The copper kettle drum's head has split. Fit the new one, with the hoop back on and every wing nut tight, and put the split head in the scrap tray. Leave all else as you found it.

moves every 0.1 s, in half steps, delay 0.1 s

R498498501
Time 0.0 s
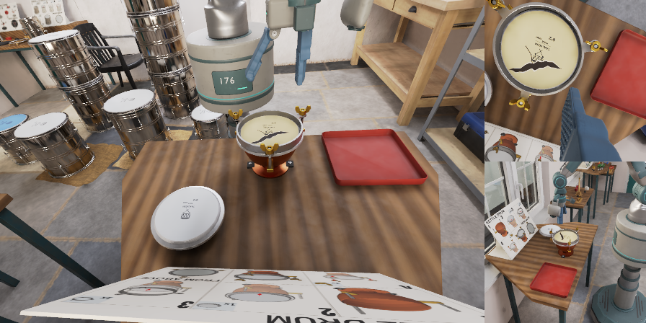C541 R528556369500600500600500503090e504426434

B496497500
B485490500
B471482500
B461477500
R496494507 B459475500
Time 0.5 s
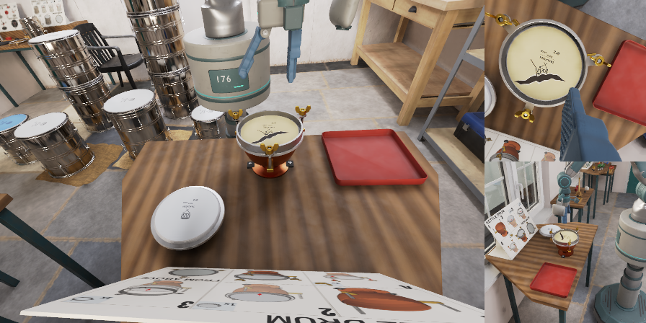C541 R522556377500600500600500503090e500426440

B464478500
B476485500
B489493500
hold
hold
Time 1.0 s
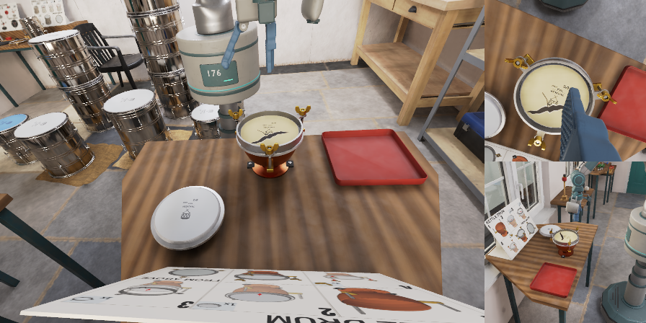C541 R513556390500600500600500503090e490426455

hold
hold
hold
hold
R501500502500502500497
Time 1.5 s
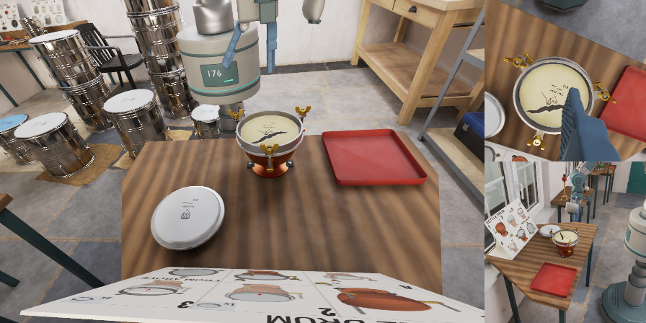C541 R514556390500600500600500503090e490426455

R512508501500512500500
R528518497500526500493
R547530493498542500500
R562542493498556500493
R573550490500568500500
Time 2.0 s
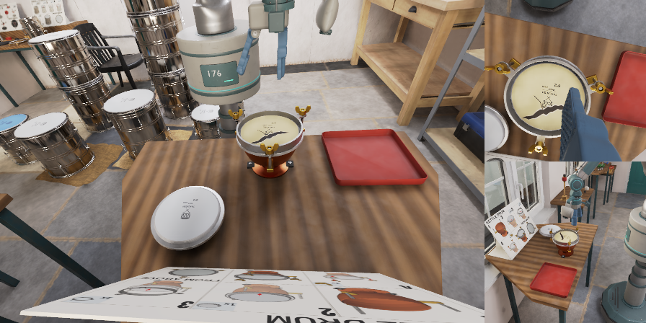C541 R521562389500600500598500479076e494429452

R580554487500574498494
R573550490499568498500
R562544493498560500500
R547532495498546500500
R534522496499532498500
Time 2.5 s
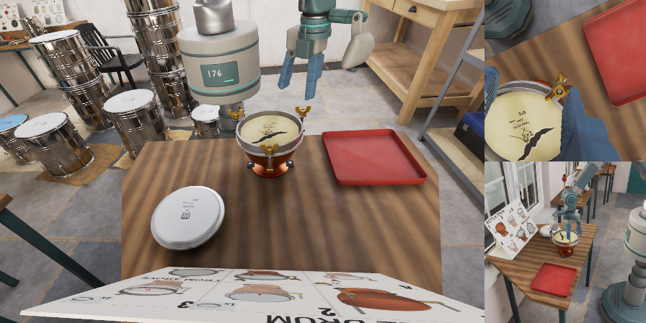C541 R540575386499600501568501427067e507441444

R517510498499516498500
R504502501499506498503
R498496501498500500503
R495496503500500500503
R497498503500500500494
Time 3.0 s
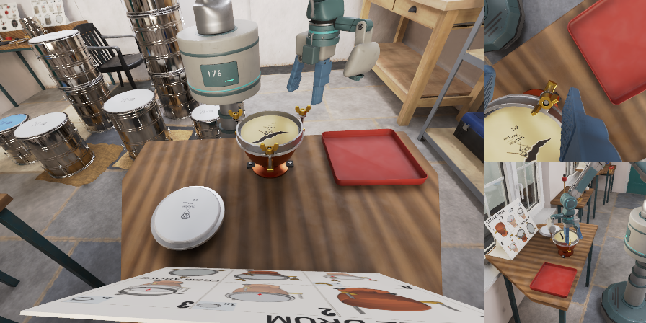C541 R544578385500600500560500420070e510444442

R498498501
hold
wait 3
R497494503
hold
hold
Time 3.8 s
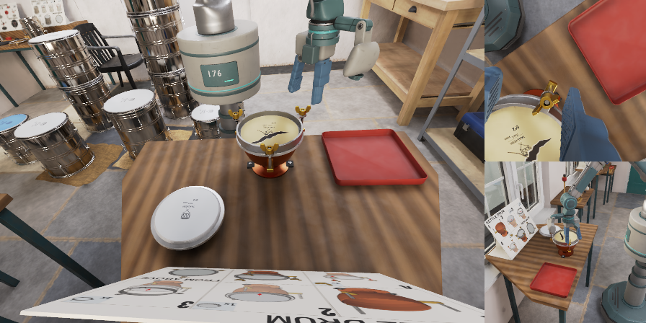C541 R544577385500600500560500420064e510444442

hold
R499522504
R500544508500502498500
R488540532
R470516552
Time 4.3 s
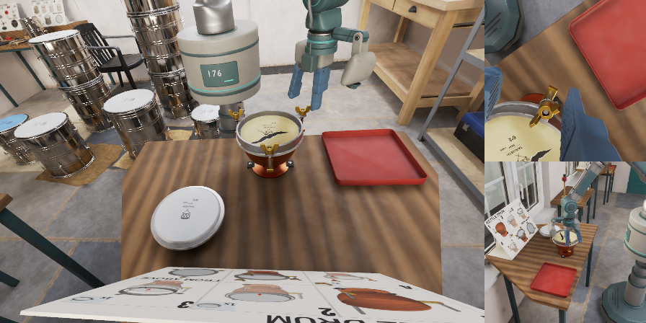C541 R544584386500600500559500419064e511446440

R452506558
R435504545
R447496499
R454498476
R459500465
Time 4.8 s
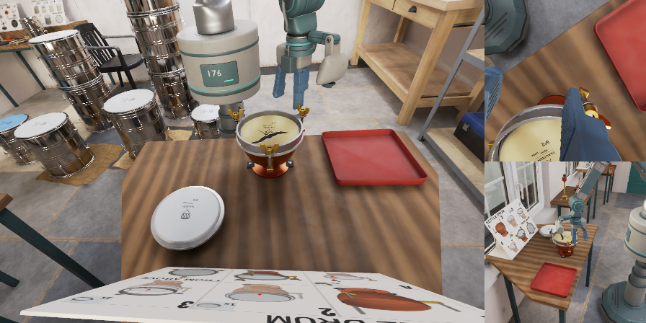C541 R533585393501600500559499419064e507442442

R467498461
R489496456
R513496458
R536498474
R548498491
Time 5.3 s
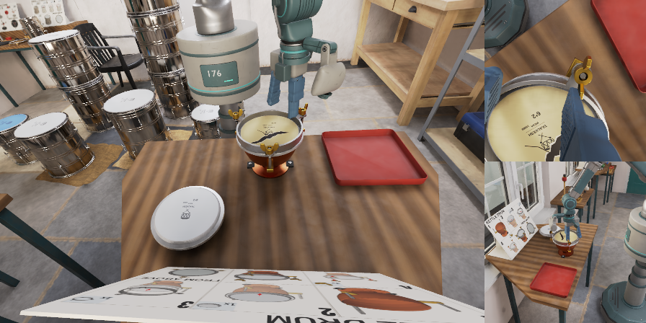C541 R530585382501600501559500419064e504446437

R548496512
R545496528
R540496539
R530498545
R505498547
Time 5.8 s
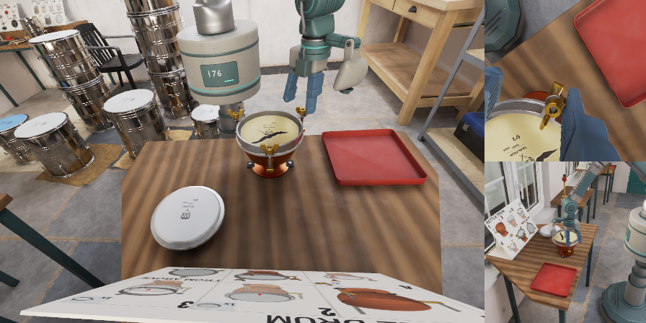C541 R541585387500600500559500419064e510447439

R480498546
R461496531
R450496510
R450496487
R453498476
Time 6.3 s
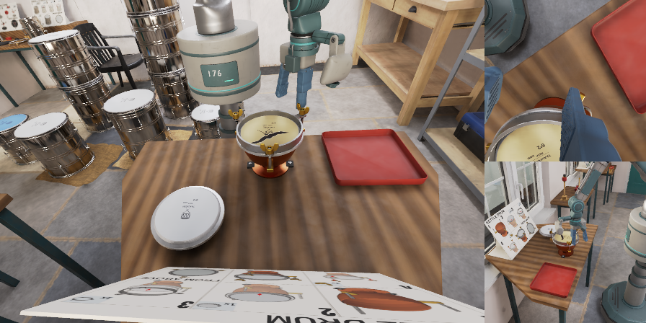C541 R535585393501600500559499419064e508442442

R461498465
R472498458
R495496455
R518496461
R538496479
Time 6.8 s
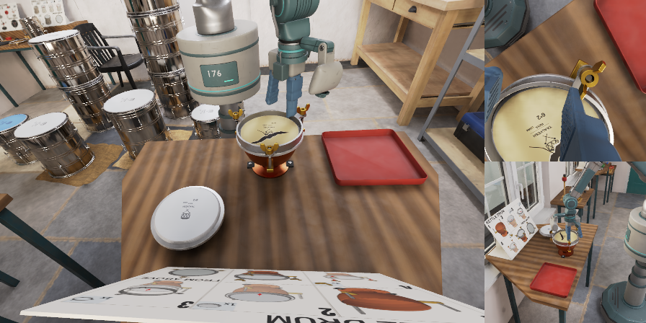C541 R528585383501600501559500419064e503445437

R550496498
R549496519
R545496532
R537496542
R525496550
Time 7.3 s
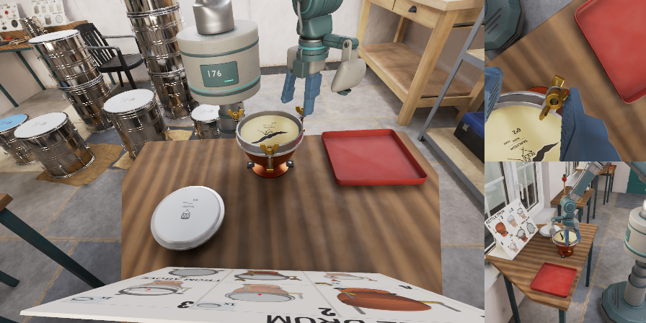C541 R540584385500600500559500419064e509447438

R496496548
R475498543
R459498525
R450498502
R449498481
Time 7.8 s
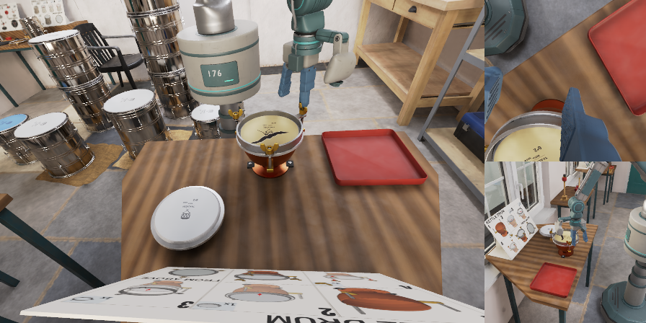C541 R537584394501600500559499419064e509442443

R454498472
R466496463
R480496458
R503496457
R524496463
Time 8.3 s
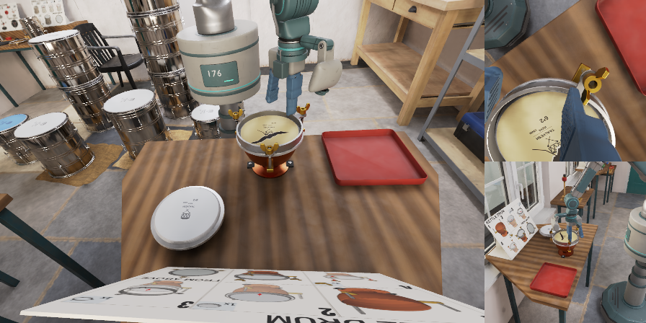C541 R528584384501600500559500419064e503444438

R541496484
R548496506
R547496524
R545496534
R532498545
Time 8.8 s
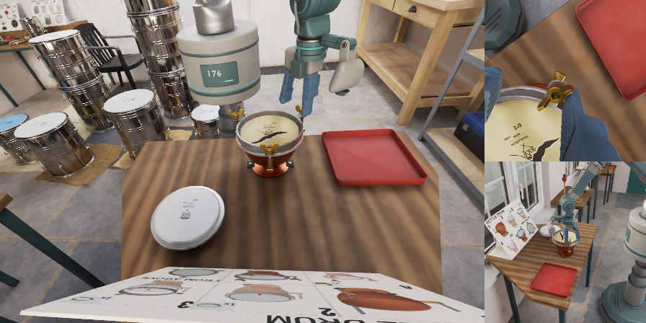C541 R539584383500600500559500419064e508447438

R512496549
R488496547
R469496540
R454498519
R450496495
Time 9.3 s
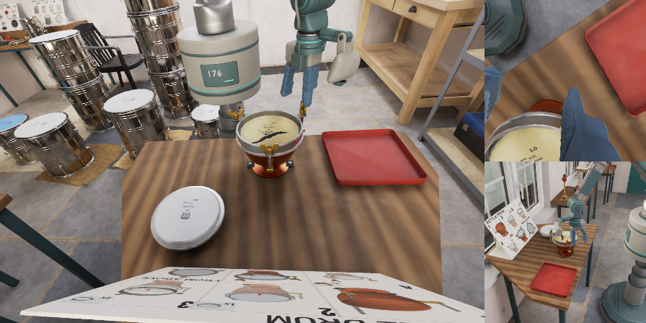C541 R538584394501600500559499420064e510443443

R450498477
R454498470
R469498461
R487498455
R511498457
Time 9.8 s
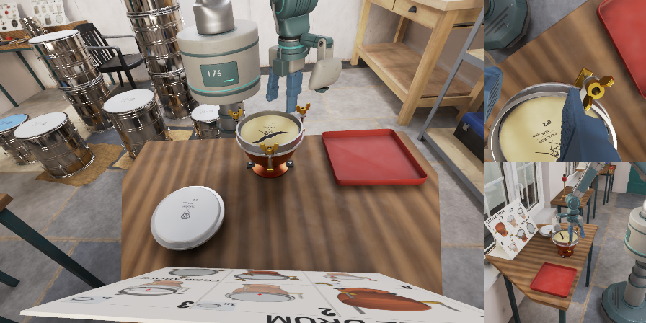C541 R528584386501600500559500419064e503443439

R529496466500500500496
R534498482
R528500495498500500490
R521502497
R520500493498500500496
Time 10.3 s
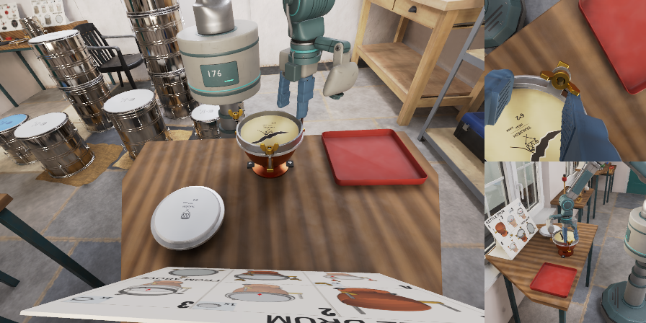C541 R534584380501600501559500419054e506448436

R522496502
R523494516500500500496
R512496519
R499496512500500500487
hold
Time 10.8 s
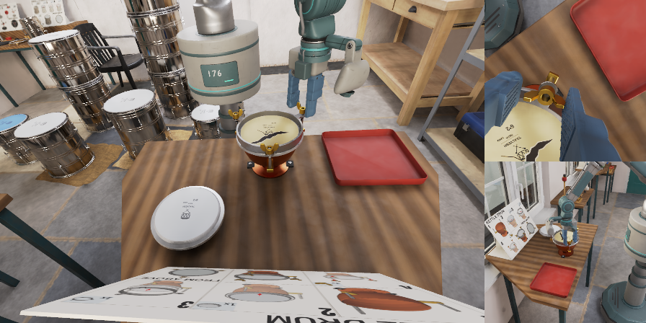C541 R539584381500600500559500419042e509448437

hold
hold
R497498505500492500493
R501498511500450500504
R506498518500406500500
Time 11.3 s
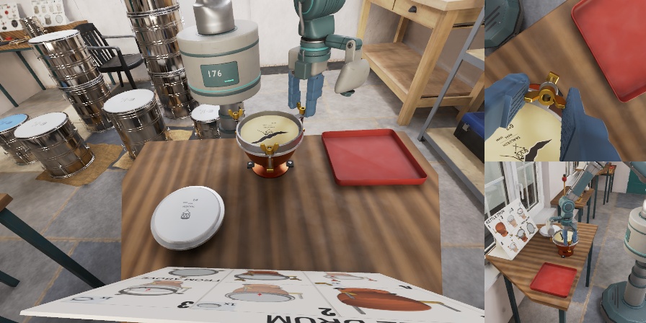C541 R540584382500600500564499423039e509448438

R504498524500386500500
R502498525502382500500
R496498526502380500500
R492496525502388500500
R491490518502426500500
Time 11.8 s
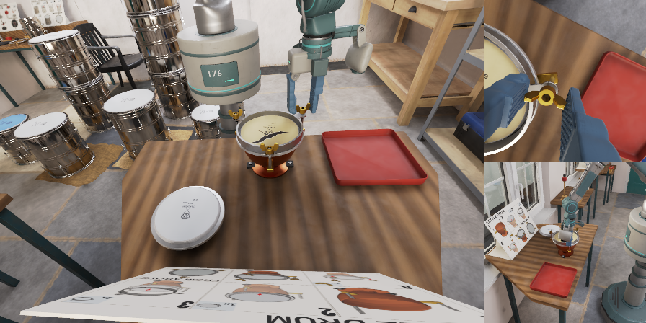C541 R541584386501600499598499518039e510446440

R493482513501466502500
R494470507
R497462503
R498472501
hold
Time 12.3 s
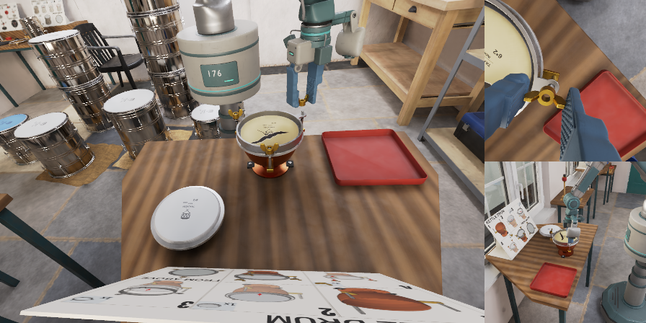C541 R541578388500600500591500541039e509442443

hold
R500498502
hold
hold
R477496500500502500500
R452494496500504500500
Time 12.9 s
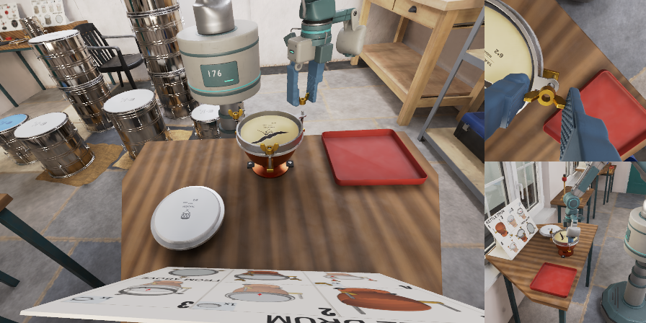C541 R541578388500600500591500541039e509442443

R421494492500508498500
R400492489500512500500
R383492489500514500500
R375492487500516502500
R372492486500516502500
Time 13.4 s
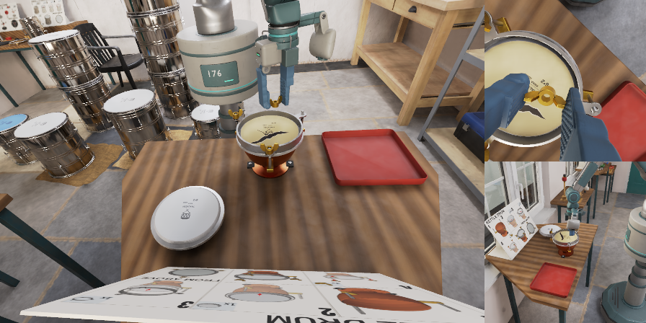C541 R520577386501600500594499533039e497438442

R372492486500516502500
R371490488500516502500
R371492488500514502500
R371498488501514502500
R373506488501516502500
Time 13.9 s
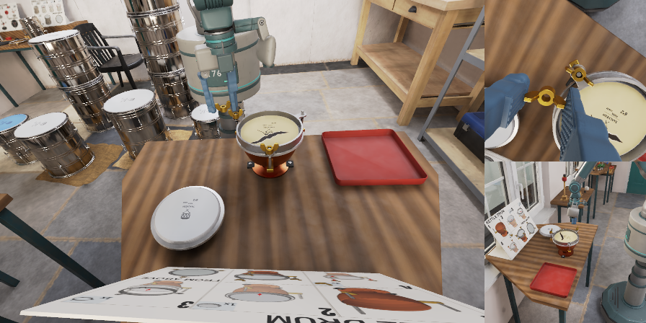C541 R486575382501600500598499519039e478435440

R377524487500516502500
R384542487500514502500
R391560489500514502500
R398570488499512504500
R401578491499512504500
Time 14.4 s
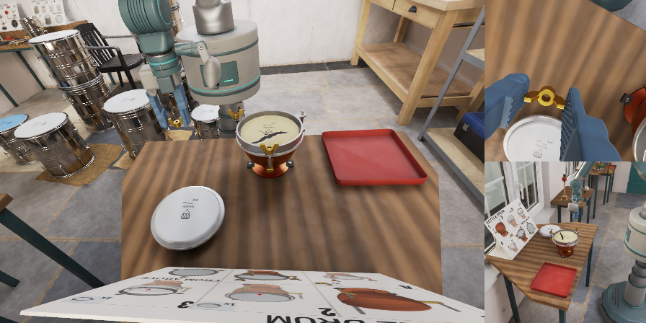C541 R454584378502600501600498506039e460442434

R404580490500512502500
R405582490500512502500
R414584490498510501500
R441584495498506501500
R469578498
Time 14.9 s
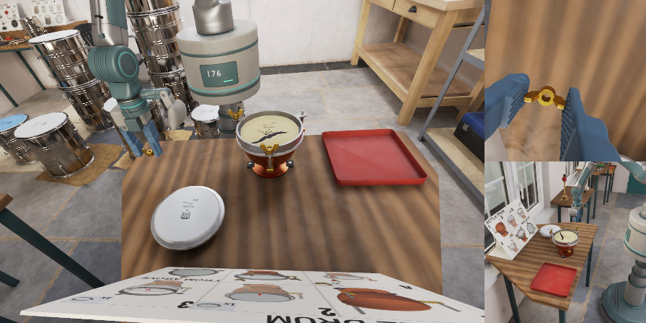C541 R428606376501600501600499495039e443461424

R490562499499502504500
R500544500500502502514
R502520500
R501504502
hold
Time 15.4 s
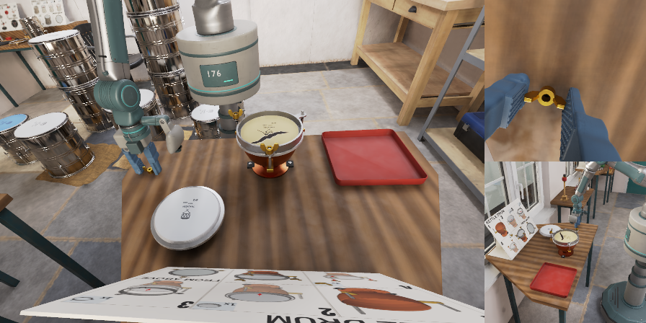C541 R424621375501600501600499493041e439473419

hold
R502498500
hold
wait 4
R506496501
hold
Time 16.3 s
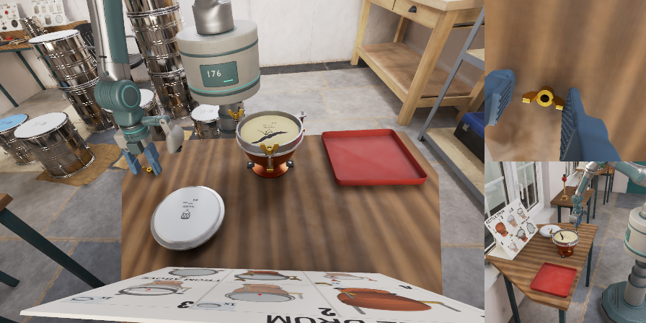C541 R424621375501600501600499493053e439473419

hold
R501498502
hold
R501494502
R501476502498500501500
R506452501
R519430505500504502500
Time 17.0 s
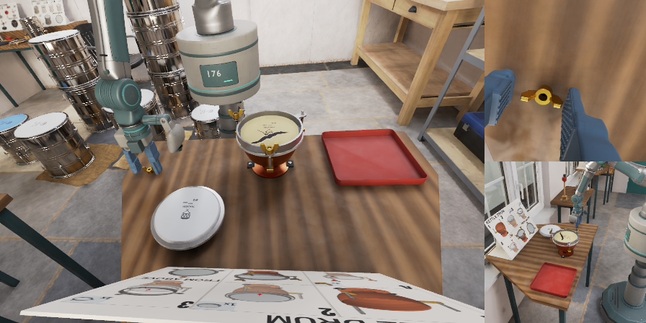C541 R424619375500600500600500493053e440471420

R537418507500510500503
R561414511500520500500
R581416514500526500506
R593420517500530500500
R595422518500532498503
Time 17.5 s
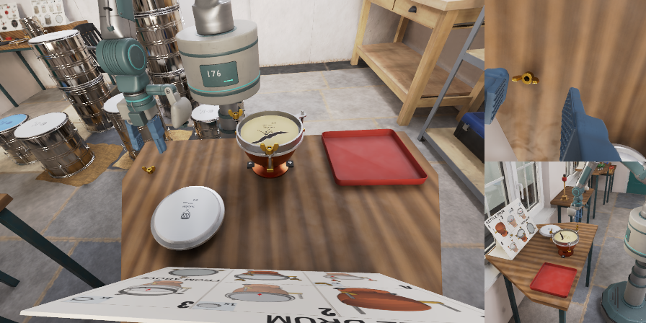C541 R436599377499600499598500480059e450453427

R595424518500534498500
R598430519502534499500
R606442521502536499500
R612456520500538498500
R616472523500540498500
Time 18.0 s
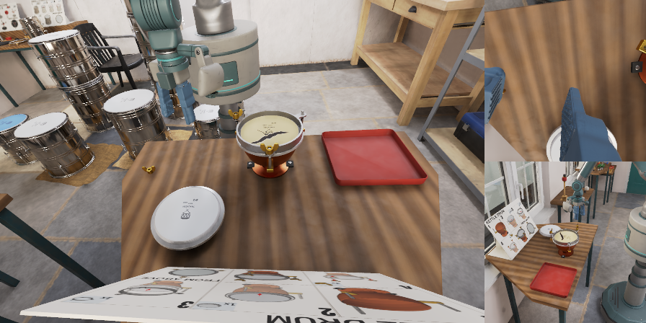C541 R462580382499600499587500450062e466438437

R616486523500540498505
R608498521500536498500
R597502516500532498500
R575504513500526498500
R553504509500518498500
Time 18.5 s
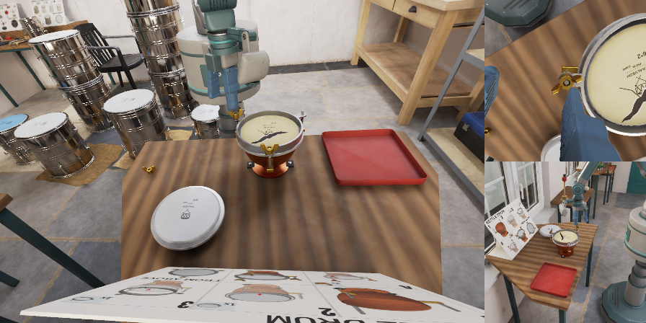C541 R491577387499600500565500424067e482435441

R527502507
hold
R498498501498500500503
R498496501498500500503
R500496502500500500503
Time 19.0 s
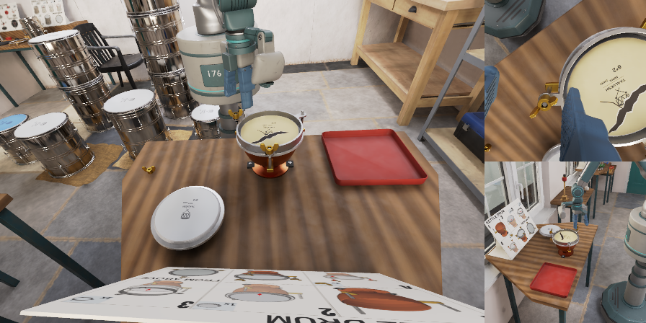C541 R499578388499600499558500419067e487435442

R500498502500500500494
hold
hold
hold
hold
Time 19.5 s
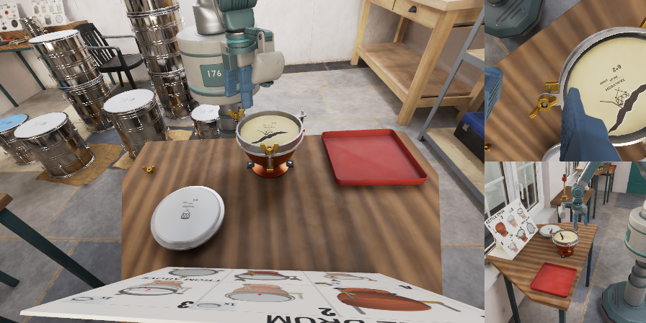C541 R499578388499600499558500419064e487435442

hold
R498498501
R496498501
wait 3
R501522502500500498500
R500542508
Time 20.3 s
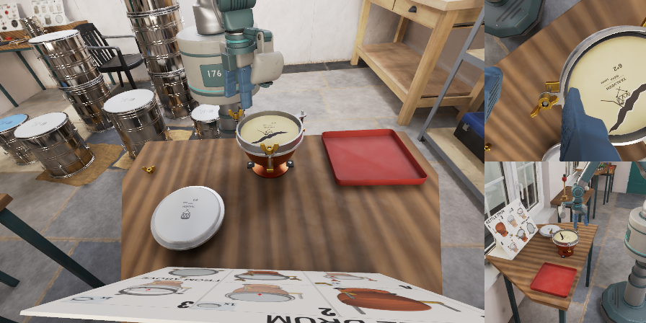C541 R498578388500600499558500419064e486435442

R486536531502498499500
R470514554
R455502555500500500500
R436502548
R442498502
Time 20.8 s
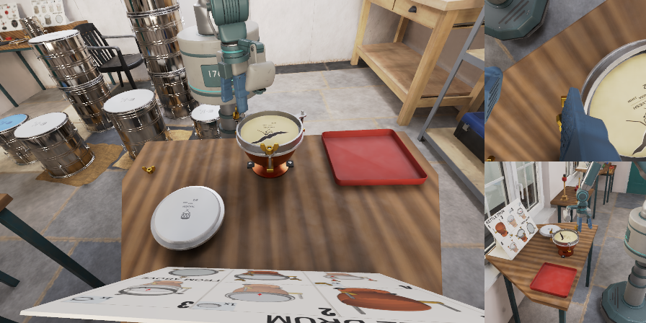C541 R493585396501600499559499420064e485436440

R454500476
R462500463
R469498461
R490496456
R515496458
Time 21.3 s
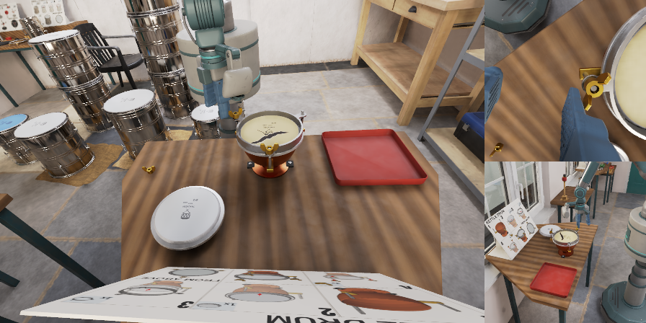C541 R482585389501600500559500419064e478438437

R536498474
R546496489
R549496510
R547498526
R542498539
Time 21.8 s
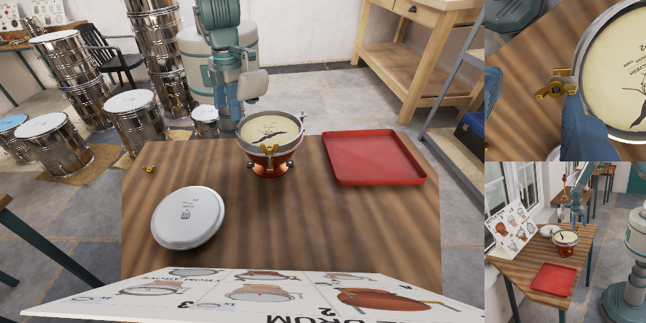C541 R492585385500600500559500419064e482440436

R530496545
R505496547
R482498545
R461498531
R451498512
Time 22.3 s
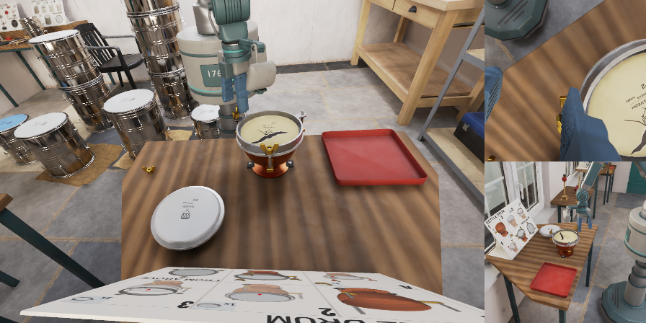C541 R494585396500600500559499419064e486436440

R449498491
R453498474
R462498463
R473498458
R497496456
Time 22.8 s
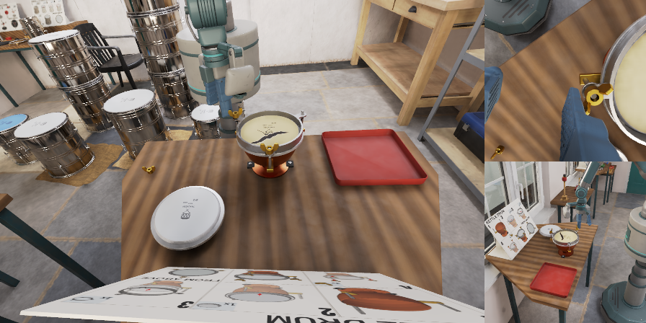C541 R483585391501600500559500419064e478437438

R519496459
R538496479
R548498498
R549498517
R546498530
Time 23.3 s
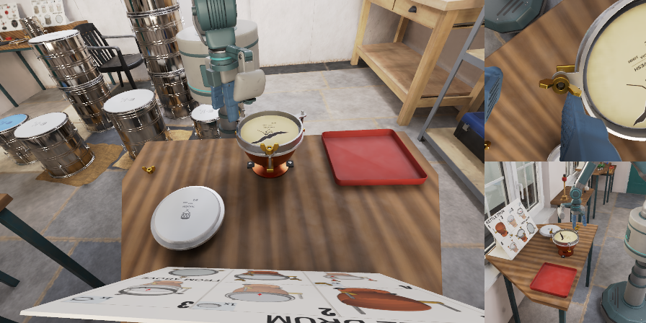C541 R490585385500600500559500419064e481440436

R539496543
R523496547
R496496547
R475498541
R459498525
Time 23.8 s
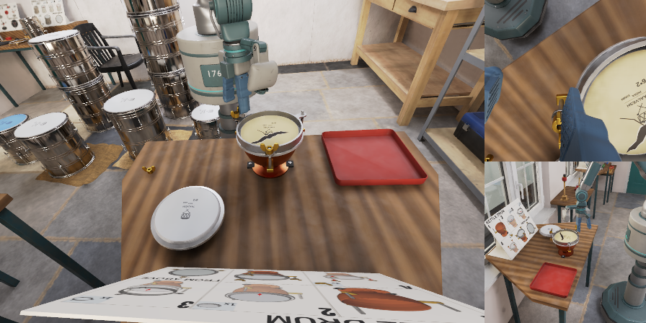C541 R495584395500600499559499419064e486437440

R450498504
R449498483
R452498471
R464498462
R480498456
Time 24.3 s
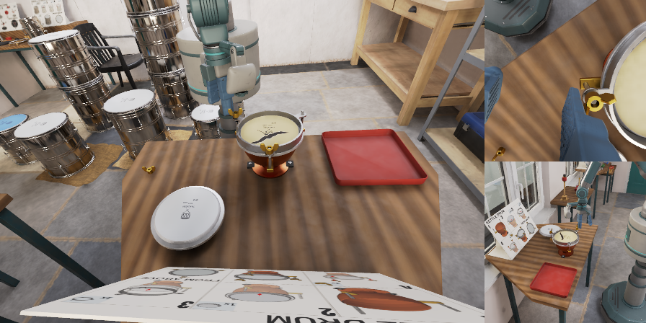C541 R484585392501600500559500419064e479436439

R505498456
R528498464
R544496482
R550496505
R550496523
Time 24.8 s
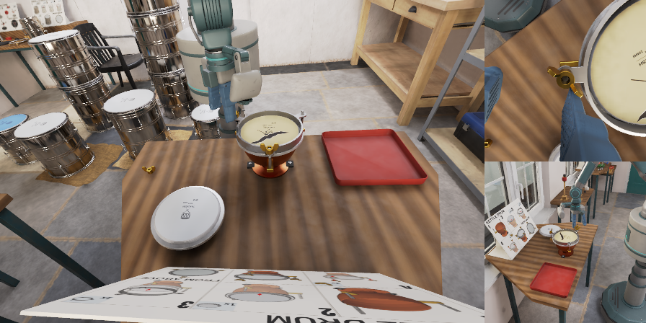C541 R488585384500600500559500419064e480440435

R545496534
R532496543
R513496547
R488498547
R471498540
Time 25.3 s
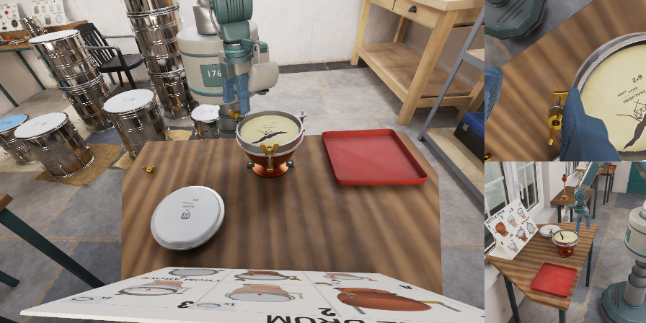C541 R496584393500600499559499419064e486437439

R456496520
R450496495
R450498477
R455500468
R471500462
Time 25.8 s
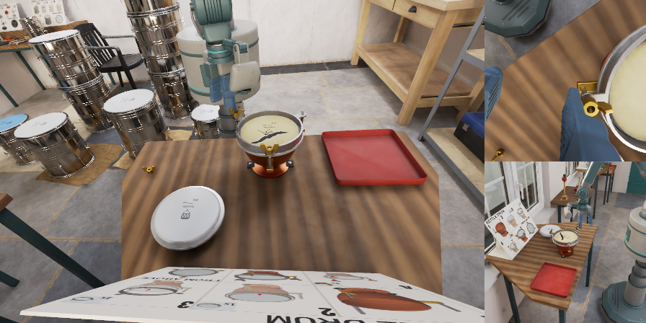C541 R485584394501600500559500419064e480436440

R489498454
R513496456
R529496466500500500495
R532498481
R526502494498500500489
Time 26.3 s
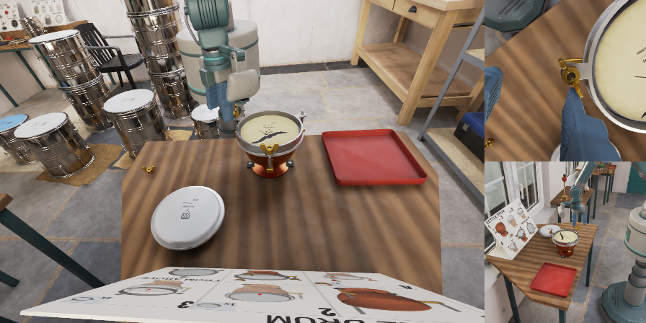C541 R486584383501600501559500419064e479440436

R523502498
R522500495500500500497
R524498504
R525496517500500500495
R514496518
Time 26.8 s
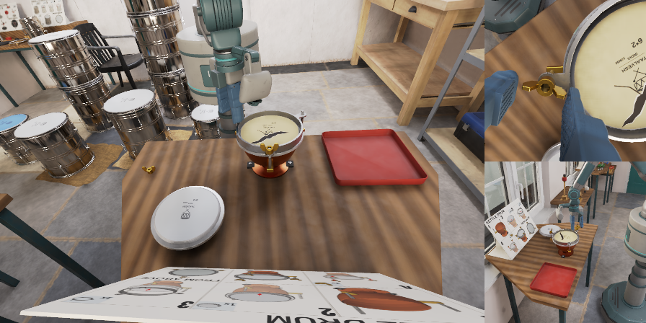C541 R493585383500600501559500419046e483441435

R501498511498500500488
hold
hold
hold
R499498504500492500493
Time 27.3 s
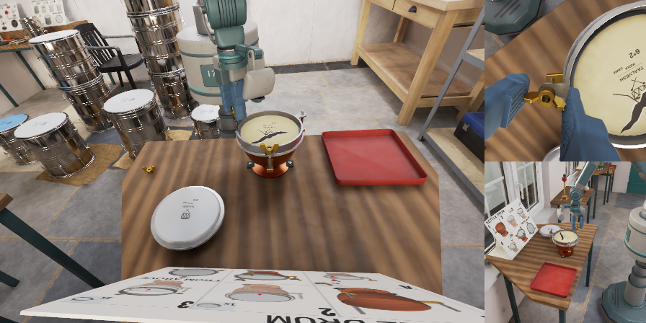C541 R494585385500600500559500419039e484440436

R504498509500452500504
R509500515500408500500
R508500518500384500500
R505500522500380500500
R498500522500382500500
